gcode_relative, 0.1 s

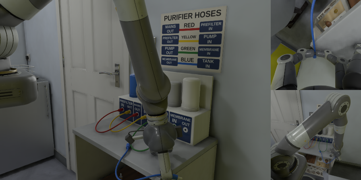R 461 -311 4, 15 -8 -99, 60 80 3, 1, tips 0 -16 158, 30 123 158, 0 9 160, -30 123 158. Camera 40 -728 394, 57 79 -21, 81 -59 0

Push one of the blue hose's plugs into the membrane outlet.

G91 G1 X0.0 Y0.0 Z0.0 A0.0 B0.0 C0.0 S0.0
M100 (thumb) 0.0 1.2 -0.9
M100 (index) 0.0 -2.5 1.4
M100 (ring) 0.0 -2.5 1.4
